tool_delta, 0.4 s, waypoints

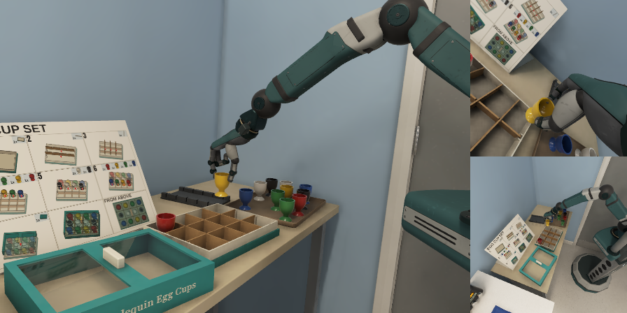R -22 223 1011, 0 100 0, -83 0 56, 22, tips 15 20 124, 15 70 125, 6 44 63. Base. Camera 354, 1 16 99, 100 -6 0

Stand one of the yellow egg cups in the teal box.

R646503500500500476485t501514497i502487497m500500500 B500500500
